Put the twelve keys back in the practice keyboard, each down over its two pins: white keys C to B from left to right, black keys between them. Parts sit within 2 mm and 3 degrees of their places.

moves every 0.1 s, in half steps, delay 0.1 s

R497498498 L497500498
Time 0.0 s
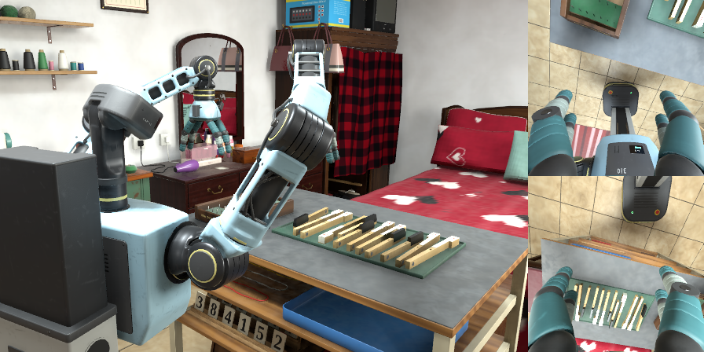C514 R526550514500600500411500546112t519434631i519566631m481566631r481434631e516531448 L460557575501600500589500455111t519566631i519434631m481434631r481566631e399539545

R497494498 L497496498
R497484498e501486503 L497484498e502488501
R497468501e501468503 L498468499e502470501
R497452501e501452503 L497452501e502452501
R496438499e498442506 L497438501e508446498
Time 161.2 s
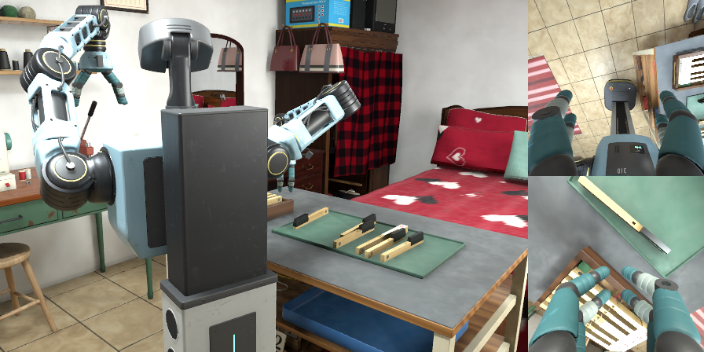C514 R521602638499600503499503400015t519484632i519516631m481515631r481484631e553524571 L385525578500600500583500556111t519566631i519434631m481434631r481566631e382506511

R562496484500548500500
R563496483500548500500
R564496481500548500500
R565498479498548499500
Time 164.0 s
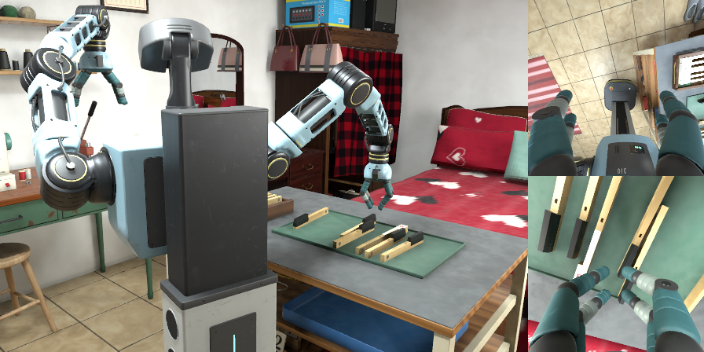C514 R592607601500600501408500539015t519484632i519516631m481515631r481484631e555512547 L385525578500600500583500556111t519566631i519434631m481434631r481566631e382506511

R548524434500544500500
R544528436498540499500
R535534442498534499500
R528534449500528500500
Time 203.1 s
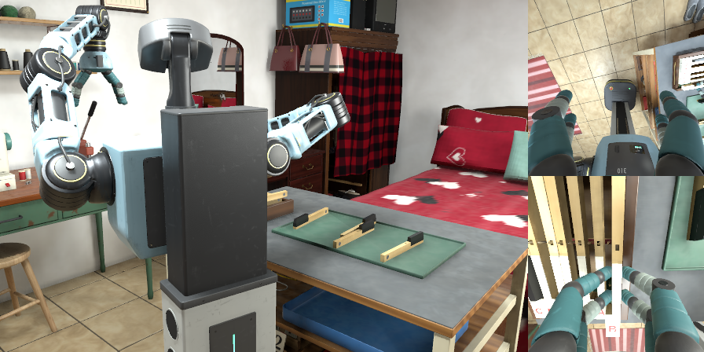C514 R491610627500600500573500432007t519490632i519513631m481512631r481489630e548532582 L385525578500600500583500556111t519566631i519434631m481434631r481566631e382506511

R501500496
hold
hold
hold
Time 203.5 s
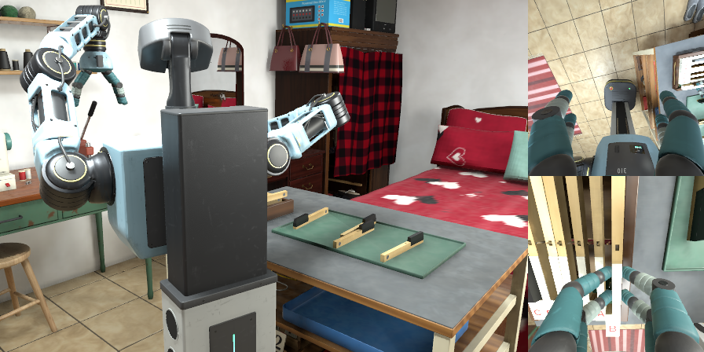C514 R491610627501600500573500432007t519490632i519513631m481512631r481489630e548532582 L385525578500600500583500556111t519566631i519434631m481434631r481566631e382506511

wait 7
R501500498
hold
R501502498
R499502497501500498500
R499504497
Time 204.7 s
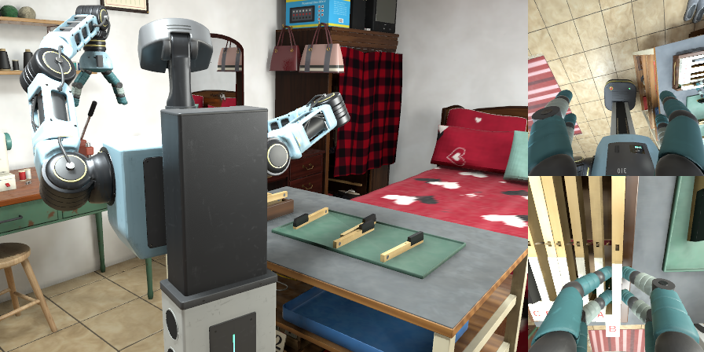C514 R491611627501600500573500432007t519490632i519513631m481512631r481489630e548532582 L385525578500600501583500556111t519566631i519434631m481434631r481566631e382506511

R499504497
R499506497
R499506497503500499500
hold
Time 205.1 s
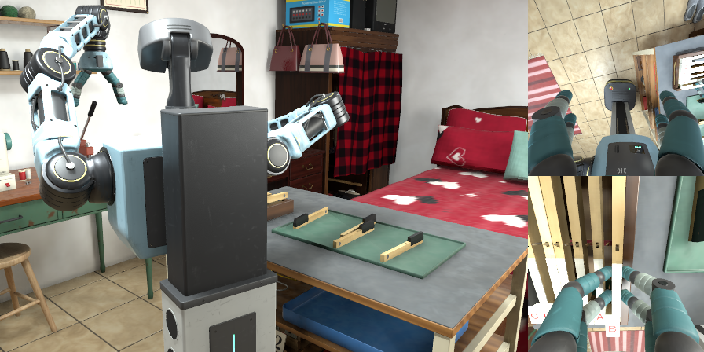C514 R491612627501600501573500432007t519490632i519513631m481512631r481489630e548532582 L385525578500600501583500556111t519566631i519434631m481434631r481566631e382506511

R501504496504500498500
R499504497
R498504496502500497500
R498504496502500497500
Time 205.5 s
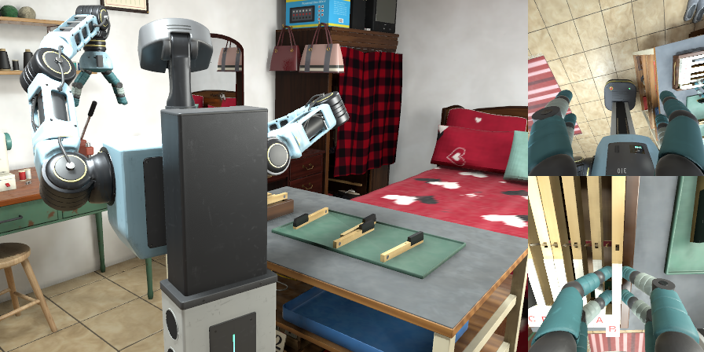C514 R491613627502600502573500431007t519490632i519513631m481512631r481489630e547532582 L385525578500600501583500556111t519566631i519434631m481434631r481566631e382506511

hold
R499502497
R499502497503500499500
R499500497
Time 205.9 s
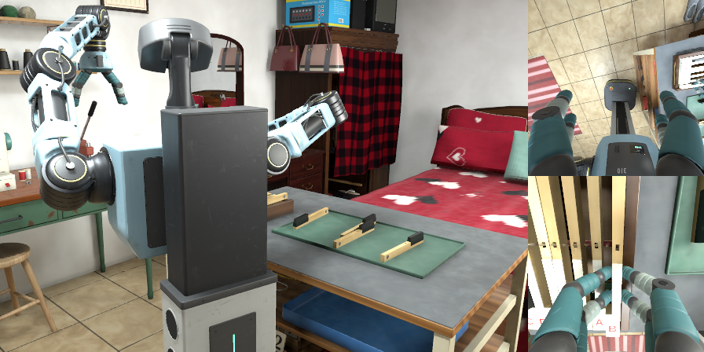C514 R491614627503600503573500431007t519490632i519513631m481512631r481489630e547531583 L385525578500600500583500556111t519566631i519434631m481434631r481566631e382506511

hold
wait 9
R502500497
hold
hold
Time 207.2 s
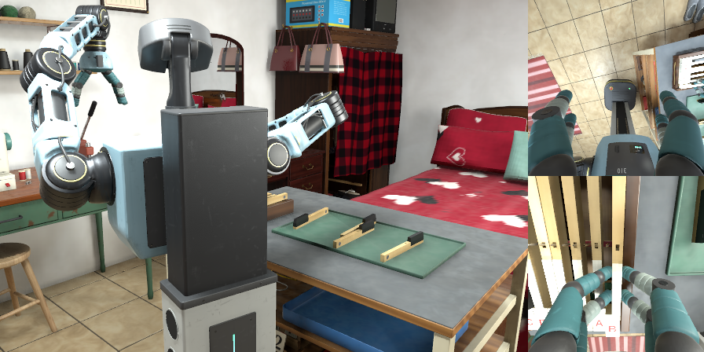C514 R491614627503600504573500431007t519490632i519513631m481512631r481489630e547531583 L385525578500600501583500556111t519566631i519434631m481434631r481566631e382506511

R499498497
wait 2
Rt500509496i500483492m500485493r500514493
Rt500503499i500494498m500495498r500505498
Rt500499500i500501500m500501500r500499500
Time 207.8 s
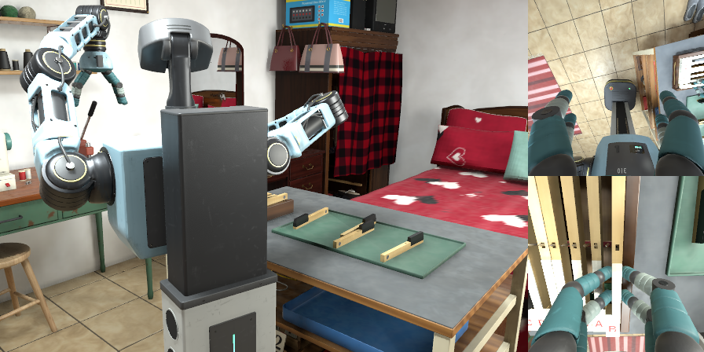C514 R491614627503600504573500431007t519489632i519513631m481512631r481488631e547531583 L385525578500600501583500556111t519566631i519434631m481434631r481566631e382506511

Rt500497500i500503500m500503500r500497500
Rt500496500i500504500m500504500r500496500
Rr500497500
Ri500501500r500497500
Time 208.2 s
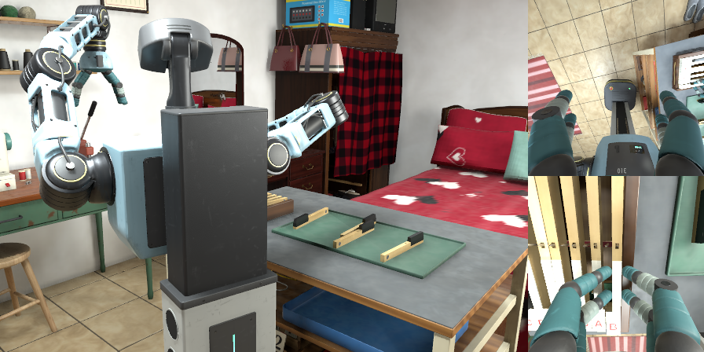C514 R491614626504600504573500431014t519487632i519517632m481516632r481486630e547531583 L385525578500600501583500556111t519566631i519434631m481434631r481566631e382506511

Rt500498500i500499500m500500499
Rm500499500r500497501
Rt500497500
R498496499t500493500i500501500m500502500r500494501
R498494499499500502500m500502500r500492501
R498490499r500491502
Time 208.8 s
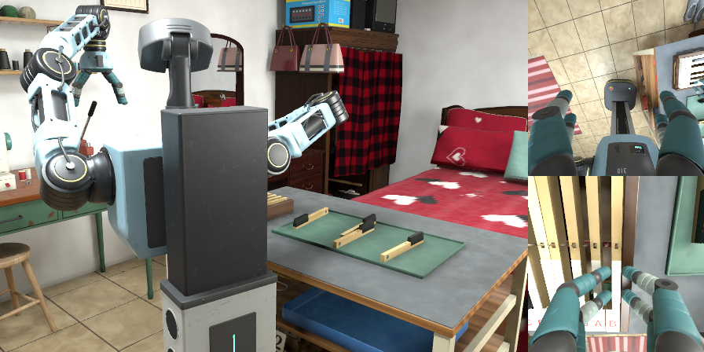C514 R491614626504600504573500431016t519485630i519517632m481517631r481485630e547531582 L385525578500600501583500556111t519566631i519434631m481434631r481566631e382506511

R498486499496500502500t500495501r500491502
R499482497496500502500
R499480497495500504500m500499500r500496501
R499480497495500504500t500504499i500494498m500494498r500507498
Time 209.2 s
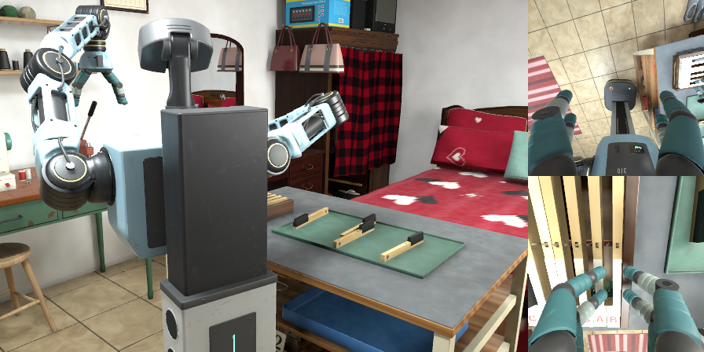C514 R491612627502600502573500431022t519479631i519517632m481518631r481478631e547531582 L385525578500600500583500556111t519566631i519434631m481434631r481566631e382506511

R501482498t500509497i500488495m500487495r500516495
R501486498498500503500t500503500i500501500m500501500r500504500
hold
hold
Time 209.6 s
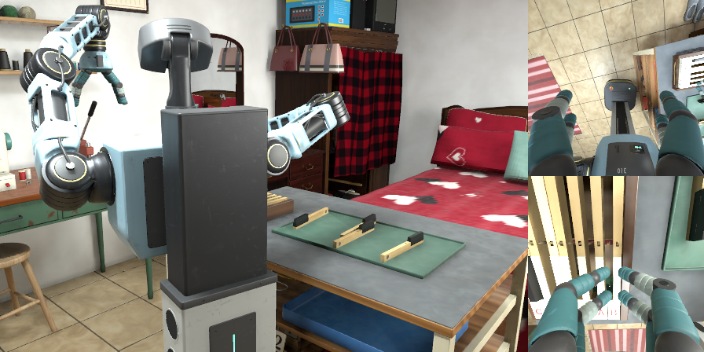C514 R491609627500600500573500431009t519485630i519511629m481510629r481487629e548532582 L385525578500600501583500556111t519566631i519434631m481434631r481566631e382506511

hold
hold
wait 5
R506488499500504500500
R513480502500508500500
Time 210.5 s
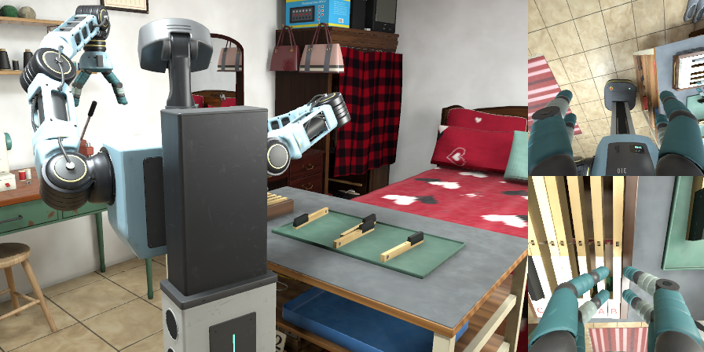C514 R491609627500600500573500431018t519483631i519517631m481517631r481483631e549532581 L385525578500600501583500556111t519566631i519434631m481434631r481566631e382506511

R526474508500514500500
R536474511501518498500
R547478513501526498500
R554480513501534498500
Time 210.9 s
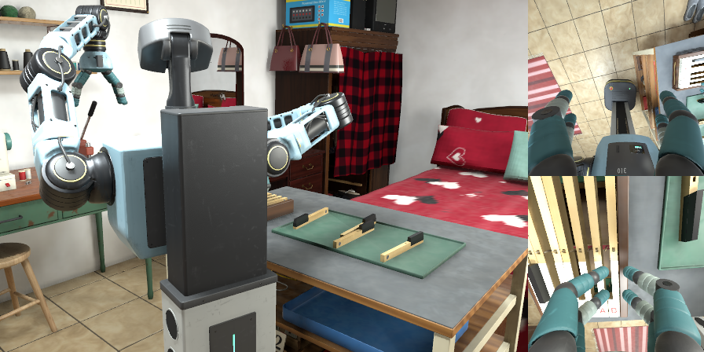C514 R495605628500600500567500426018t519483631i519517631m481517631r481483631e551532578 L385525578500600500583500556111t519566631i519434631m481434631r481566631e382506511

R560484515500540500500
R565486515500544500500t500501500i500498500m500499500r500502500
R567488515500546500500i500499500r500501500
R569490513501548498500
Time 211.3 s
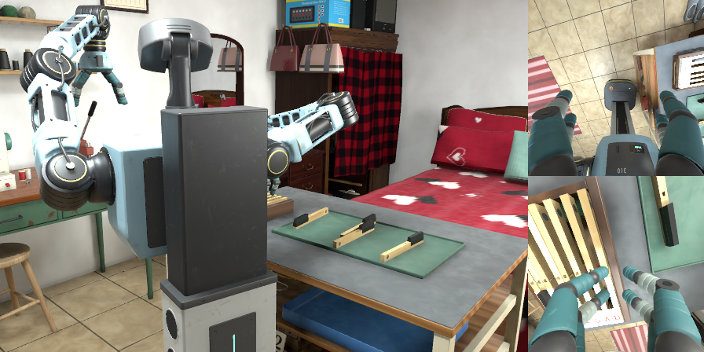C514 R505603632499600500549500413017t519483631i519516631m481517631r481483631e554530574 L385525578500600500583500556111t519566631i519434631m481434631r481566631e382506511

R567490512499550497500
R565492511499550497500
R563494507501548498500
R561496503501548498500
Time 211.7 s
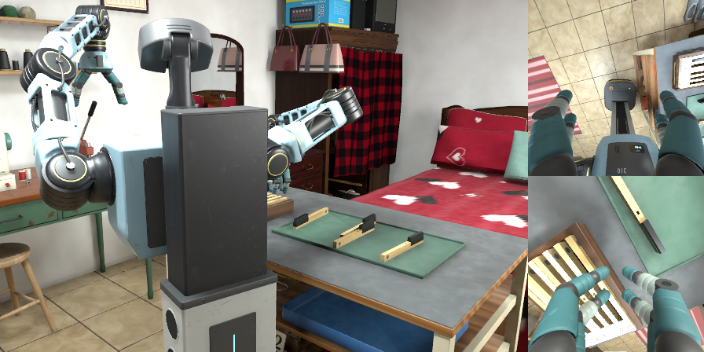C514 R516602634500600500522500403016t519484631i519516631m481516631r481484631e555527570 L385525578500600500583500556111t519566631i519434631m481434631r481566631e382506511

R562496499500548500500
R563498497500548500500
R563498493500548500500
R566498489501548498500
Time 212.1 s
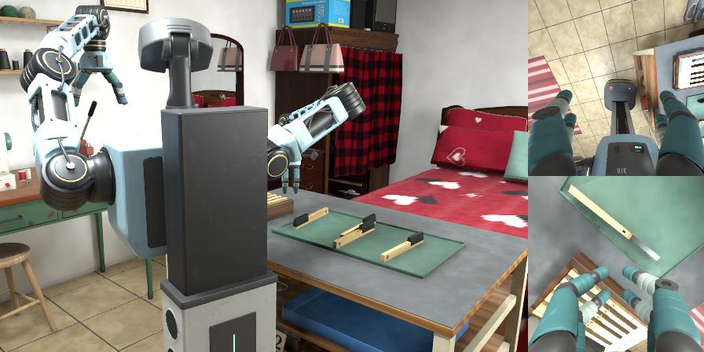C514 R525602634499600500499500400016t519484631i519516631m481516631r481484631e555525567 L385525578500600500583500556111t519566631i519434631m481434631r481566631e382506511

R566498485499548497500
R567498483498548499500
R567496483500548500500
R566496485500550500500
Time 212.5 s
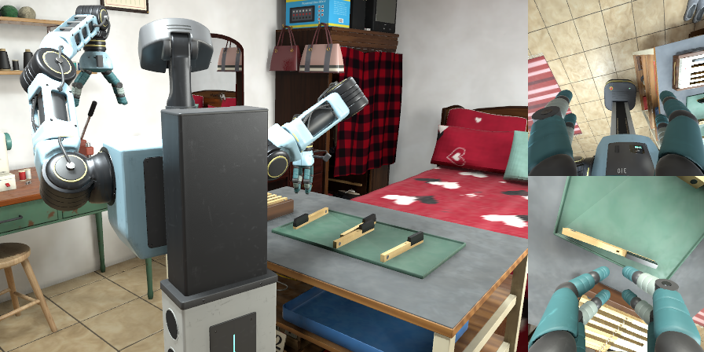C514 R536602633500600500471500404016t519484631i519516631m481516631r481484631e556522563 L385525578500600500583500556111t519566631i519434631m481434631r481566631e382506511

R567496483501550498500
R569496482499548497500
R572496480499548497500
R572494480500548500500
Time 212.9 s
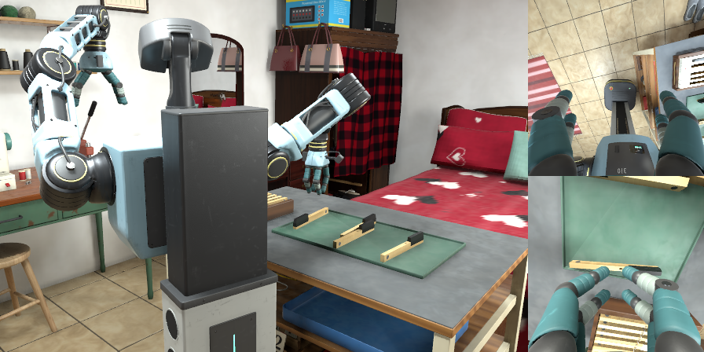C514 R547602630500600500446500416016t519484631i519516631m481516631r481484631e556519559 L385525578500600500583500556111t519566631i519434631m481434631r481566631e382506511

R571496478500548500500
R572496477500548500500
R570498473500548500500
R568498472500548500500
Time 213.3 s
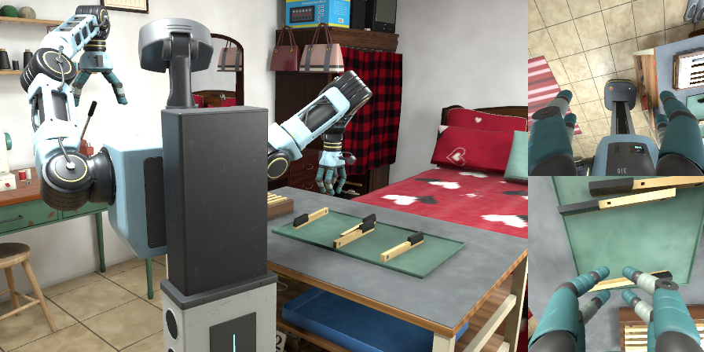C514 R559601627499600501425500434016t519484631i519516631m481516631r481484631e556518556 L385525578500600500583500556111t519566631i519434631m481434631r481566631e382506511

R566498468501548498500
R566498468499548497500
R562500463498550499500
R562500460498550499500
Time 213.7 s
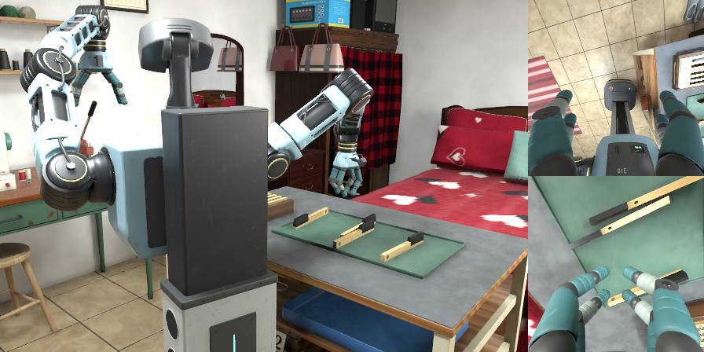C514 R572601622500600501408500460016t519484631i519516631m481516631r481484631e556516553 L385525578500600501583500556111t519566631i519434631m481434631r481566631e382506511

R560502456500548500500
R559504453500548500500
R561506450501548498500
R559506446500548500500e506500480
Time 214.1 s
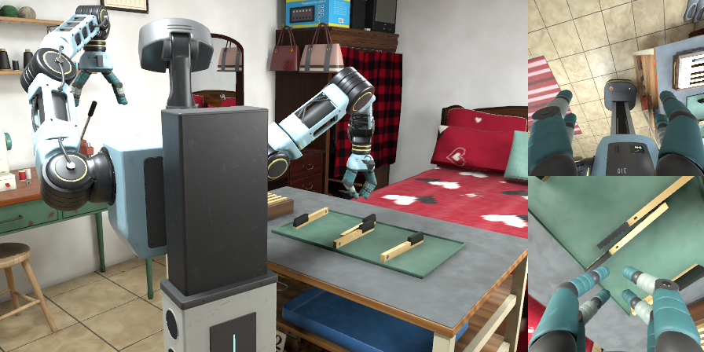C514 R582602615499600501401500487016t519484631i519516631m481516631r481484631e556515550 L385525578500600500583500556111t519566631i519434631m481434631r481566631e382506511

R557508442500548500500
R554510440500548500500
R555510441498548499500
R558512440498548499500
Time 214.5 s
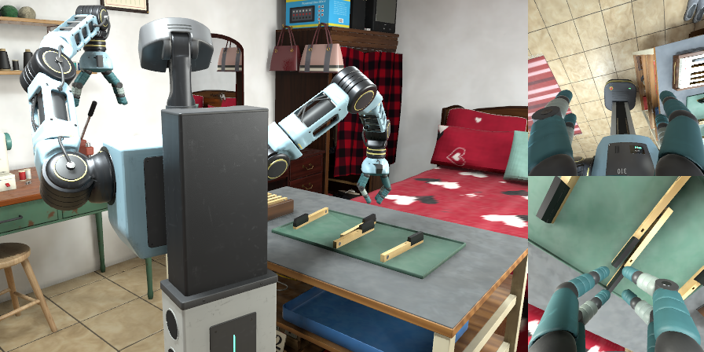C514 R590603608499600501401499511016t519484631i519516631m481516631r481484631e557515547 L385525578500600500583500556111t519566631i519434631m481434631r481566631e382506511

R560514437498548499500
R561518433500548500500
R560520430501548498500
R559522429501548498500
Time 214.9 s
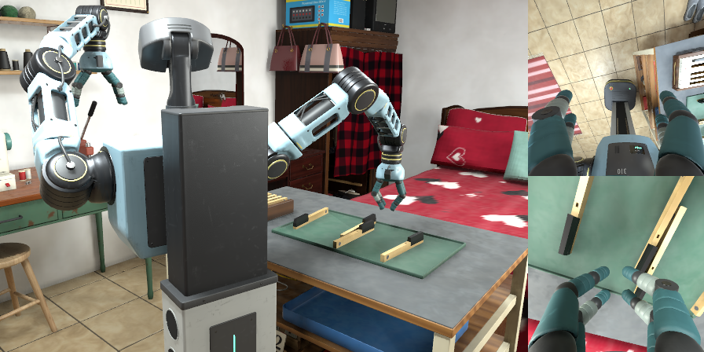C514 R600606598500600501407499538016t519484631i519516631m481516631r481484631e558515544 L385525578500600500583500556111t519566631i519434631m481434631r481566631e382506511

R553526427498546499500
R546530430498542499500e513518485
R535534435498534499500
R528534442498528499500
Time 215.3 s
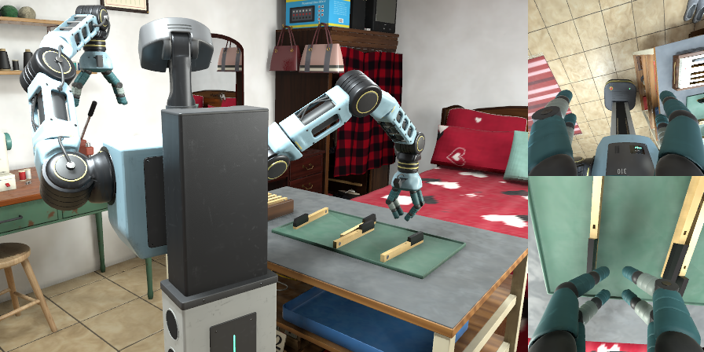C514 R609610587500600501421499561016t519484631i519516631m481516631r481484631e559517542 L385525578500600501583500556111t519566631i519434631m481434631r481566631e382506511

R521530452500520500500
R516522463500514500500
R510512475500508500500
hold
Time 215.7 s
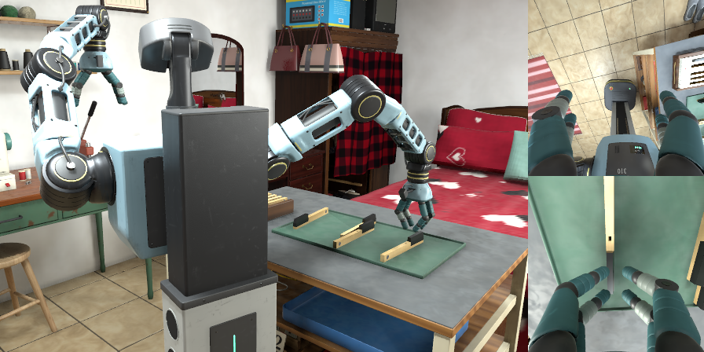C514 R614616578500600501430499572016t519484631i519516631m481516631r481484631e561520539 L385525578500600501583500556111t519566631i519434631m481434631r481566631e382506511

hold
hold
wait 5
R503502499
R504504501
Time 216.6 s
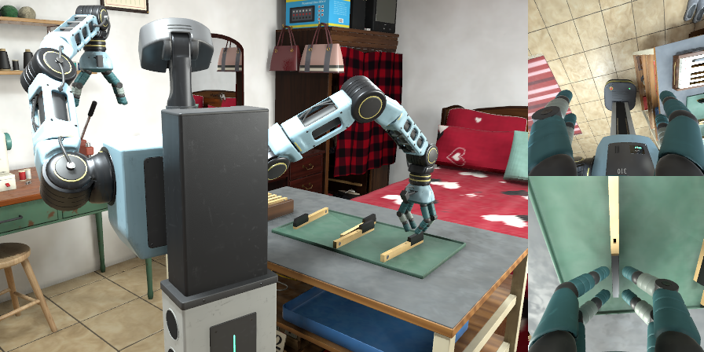C514 R614616577500600500431500572016t519484631i519516631m481516631r481484631e562520539 L385525578500600501583500556111t519566631i519434631m481434631r481566631e382506511

R505510503
R503516502
R503520499501498498500
R501522498
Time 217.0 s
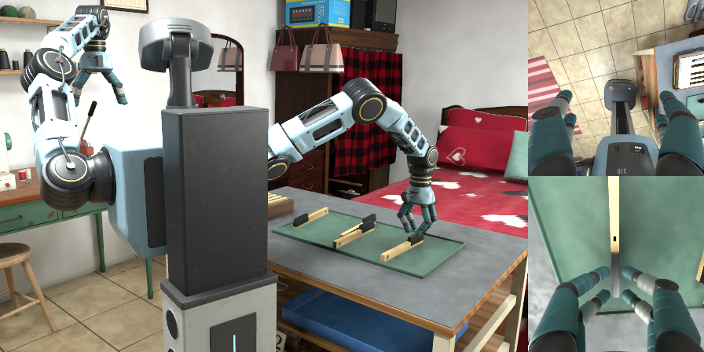C514 R615618578500600500431500572016t519484631i519516631m481516631r481484631e562522540 L385525578500600501583500556111t519566631i519434631m481434631r481566631e382506511

R501520496
R501518496500500500500
R501514496
hold
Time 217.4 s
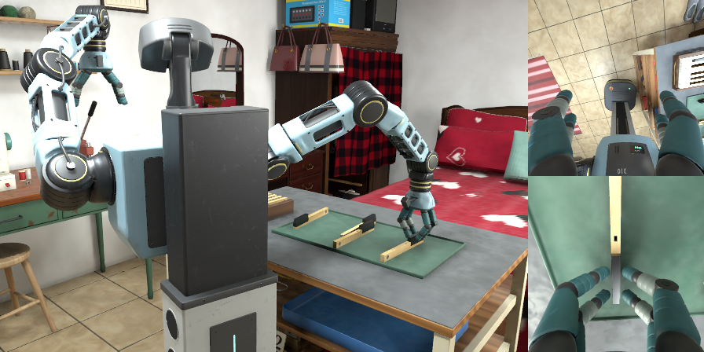C514 R615622578500600501430500572016t519484631i519516631m481516631r481484631e563523541 L385525578500600501583500556111t519566631i519434631m481434631r481566631e382506511

R498504499
hold
hold
hold
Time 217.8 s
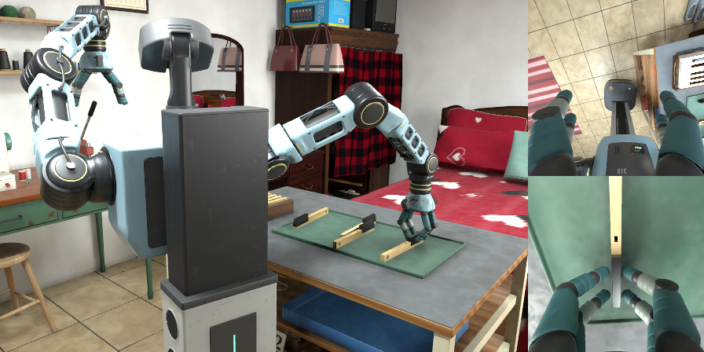C514 R615623578500600501430500572016t519484631i519516631m481516631r481484631e564524541 L385525578500600501583500556111t519566631i519434631m481434631r481566631e382506511

Rt500505500i500495500m500496500r500505500
hold
Rt500505500i500495500m500496500r500505500
Rt500501500i500499500m500495500r500505500
Rt500503499i500495498m500496499r500505498
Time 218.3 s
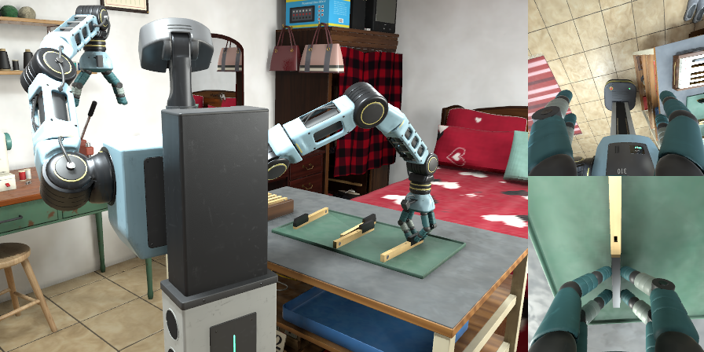C514 R615623578500600501430500572007t519489631i519512631m481512631r481489631e564524541 L385525578500600501583500556111t519566631i519434631m481434631r481566631e382506511

Rt500508496i500487494m500489495r500512494
Rt500513494i500481491m500482491r500518491
Ri500481490m500482490r500519490
Ri500481491m500482491r500518491
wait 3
R499496497
R501494498
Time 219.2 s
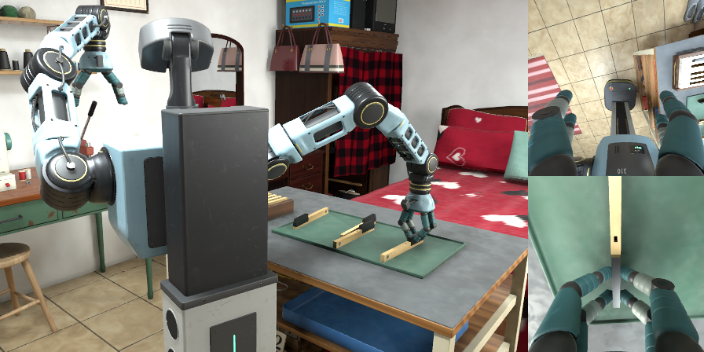C514 R615623578500600501430500572005t519489630i519511631m481511630r481490631e564524541 L385525578500600501583500556111t519566631i519434631m481434631r481566631e382506511

R501490498
R501486498
R501482496
R499478494
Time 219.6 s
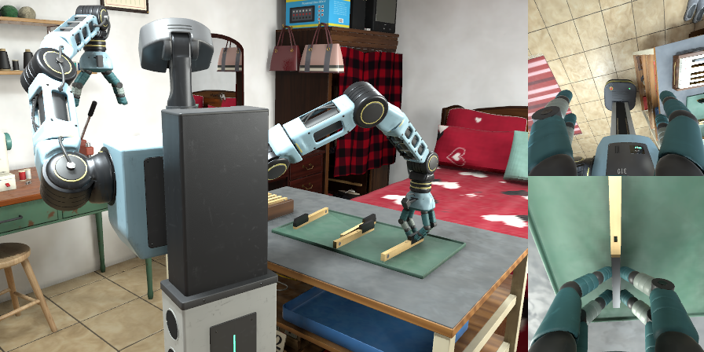C514 R615621578500600501430500572005t519489630i519511631m481511630r481490631e563523541 L385525578500600500583500556111t519566631i519434631m481434631r481566631e382506511

R499474494
R501470496
R501468496
R501466498
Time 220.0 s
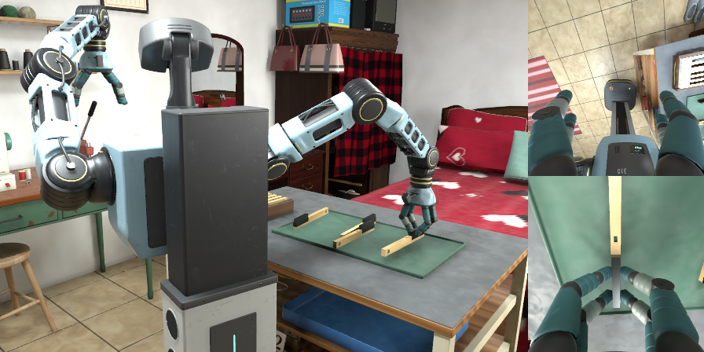C514 R615618577501600501430500572005t519489630i519511631m481511630r481490631e562522540 L385525578500600501583500556111t519566631i519434631m481434631r481566631e382506511

R495460507500496500500
R490454518500492500500
R484450537500482500500
R479452556500474500500
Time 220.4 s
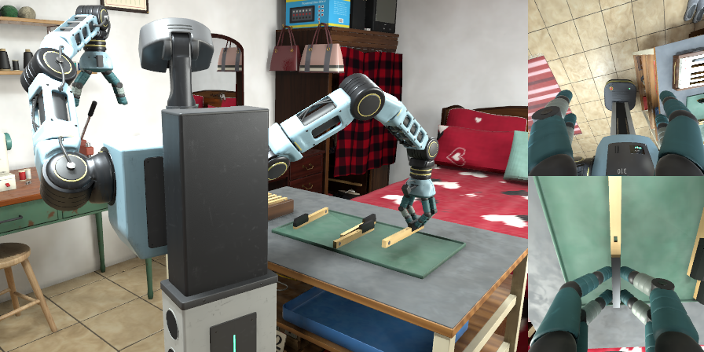C514 R615611579501600501429500570005t519489630i519511631m481511630r481490631e561519540 L385525578500600501583500556111t519566631i519434631m481434631r481566631e382506511

R469458573499466502500e495496521
R459466584499460502500
R453472589502454501500
R450478587502452501500
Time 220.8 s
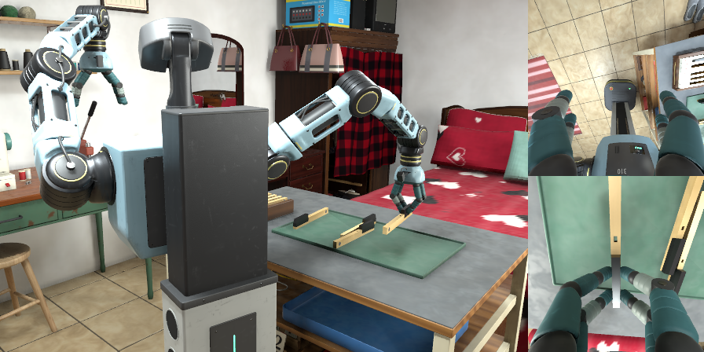C514 R610605591501600500416500555005t519489630i519511631m481511630r481490631e559517543 L385525578500600501583500556111t519566631i519434631m481434631r481566631e382506511

R447482580502452501500
R448484576500452500500
R447486573502452501500
R447488570502452501500
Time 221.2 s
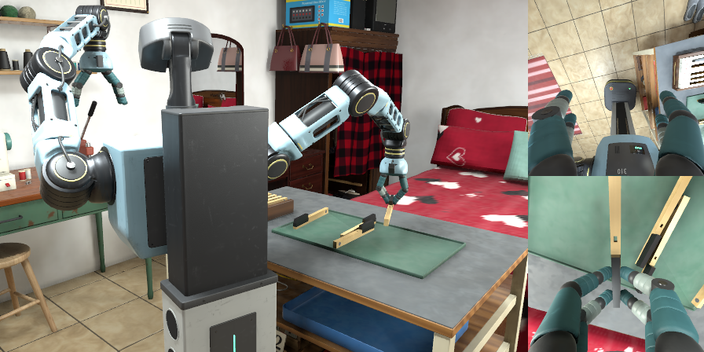C514 R601602605500600500405500530005t519489630i519511631m481511630r481490631e558517548 L385525578500600501583500556111t519566631i519434631m481434631r481566631e382506511

R447488570502454501500
R446490567500454500500
R444490563500452500500
R440492558502452501500
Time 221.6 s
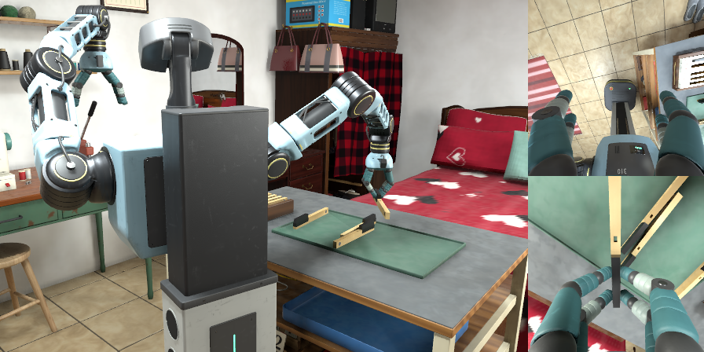C514 R591600618500600500400500500005t519489630i519511630m481511630r481490631e558519555 L385525578500600501583500556111t519566631i519434631m481434631r481566631e382506511

R436494553502452501500
R434496549502452501500e501514520
R432496546500452500500
R429498543500452500500
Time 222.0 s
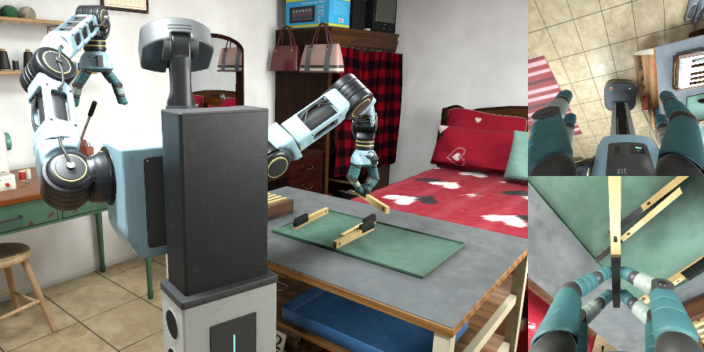C514 R581599627500600500404500472005t519489630i519511630m481511630r481490631e557520558 L385525578500600501583500556111t519566631i519434631m481434631r481566631e382506511

R425498538500454500500
R423500534502454501500
R419500529502452501500
R416500530502452501500
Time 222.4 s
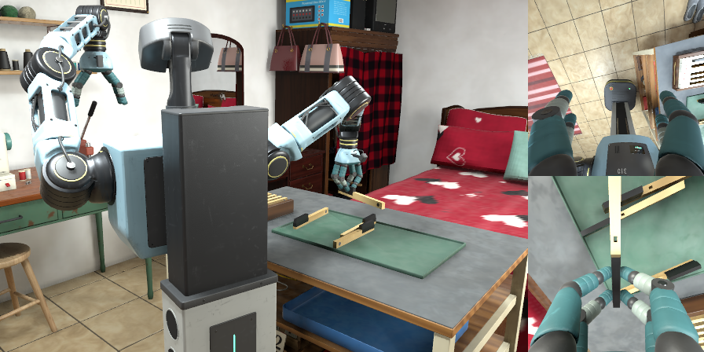C514 R570600633500600500413500451005t519489630i519511630m481511630r481490631e557521561 L385525578500600501583500556111t519566631i519434631m481434631r481566631e382506511

R415498531500452500500
R416498534500452500500
R416498537502452501500
R417500535502454501500
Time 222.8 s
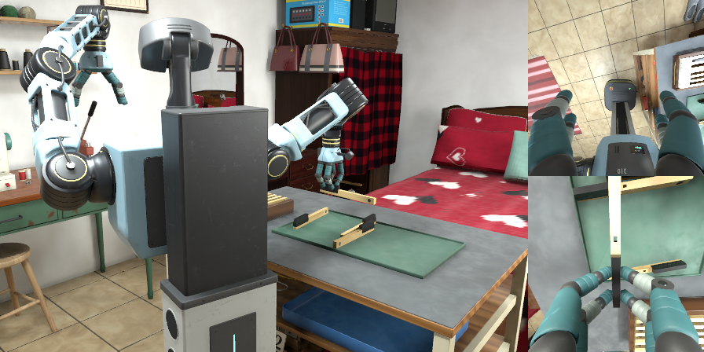C514 R555600640500600500432500426005t519489630i519511630m481511630r481490631e555523566 L385525578500600501583500556111t519566631i519434631m481434631r481566631e382506511

R415498536502454501500
R411496534500454500500
R411494531500452500500
R410494528502452501500
